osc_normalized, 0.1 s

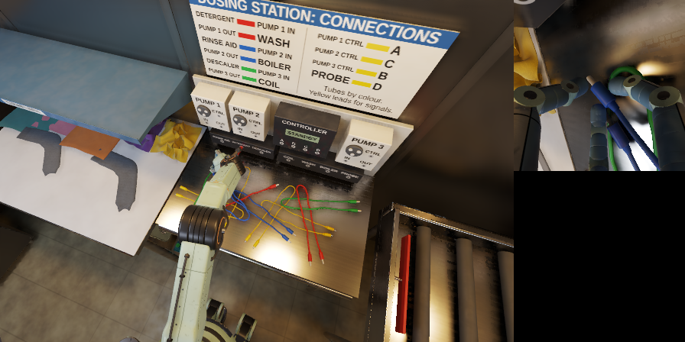R 668 275 924, 34 58 -74, -62 -45 -64, 26, tips 0 -22 147, 18 9 146, -19 10 147. Base. Camera 199 -141 1909, 44 20 -88, 38 -93 -2

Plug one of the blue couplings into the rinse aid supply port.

[0.000, 0.000, 0.000, 0.000, 0.000, 0.000, 0.63, 0.000, 0.012, -0.001, -0.016, -0.010, 0.003, 0.015, -0.010, -0.001, 0.000, 0.000, 0.000]
